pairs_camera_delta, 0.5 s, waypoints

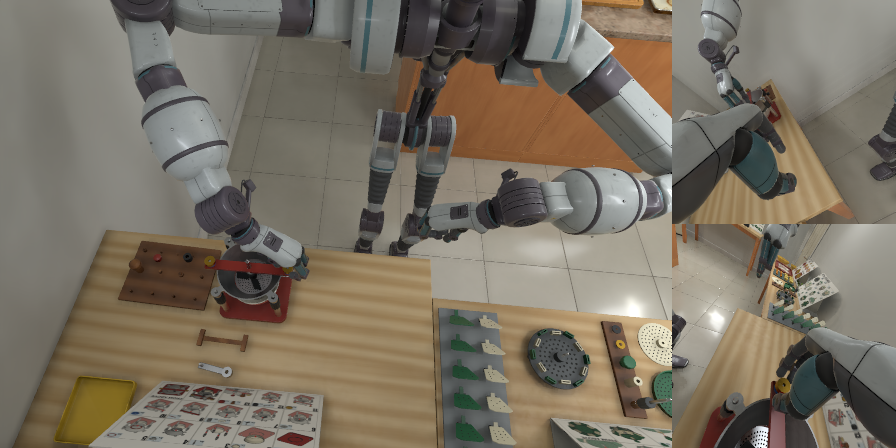R -125 106 997, -3 49 87, 92 35 -17, 28, tips 22 34 153, 34 82 154, 9 82 155. L 256 30 1015, -5 48 88, 99 12 -1, 23, tips 21 -28 153, 22 -88 154, 9 -54 93. Base. Camera 1113, 3 -50 -87

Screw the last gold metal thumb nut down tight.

R: position x=+1 y=+3 z=+0 rotation rx=+1.8 ry=-29.9 rz=-52.6 grip=-1 thumb thumb_x=+0 thumb_y=+0 thumb_z=+0 index index_x=+0 index_y=+0 index_z=+0 middle middle_x=+0 middle_y=+0 middle_z=+0 | L: position x=+0 y=+1 z=+0 rotation rx=+0.1 ry=+0.0 rz=+0.0 grip=+1 thumb thumb_x=+0 thumb_y=+0 thumb_z=+0 index index_x=+0 index_y=+0 index_z=+0 middle middle_x=+0 middle_y=+0 middle_z=+0 | base forward=+0 left=+0 turn_left=+0.0
